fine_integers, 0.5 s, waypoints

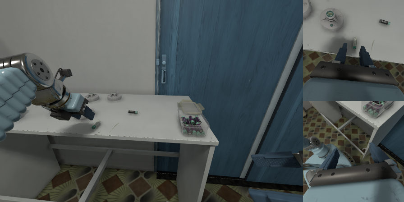R 255 -213 953, 48 61 -63, 81 -58 5, 94. L 412 287 996, 66 3 -75, 1 -100 -3, 40. Camera 63 8 1198, 93 8 -36, 9 -100 0
25517,-21338,95260,-22633,-11899,-11054,9400,41213,28667,99577,-29113,94,-10873,3963

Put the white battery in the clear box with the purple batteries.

25516,-21342,95281,-22625,-11909,-11044,9400,43102,27905,99892,-29370,-494,-10927,3963
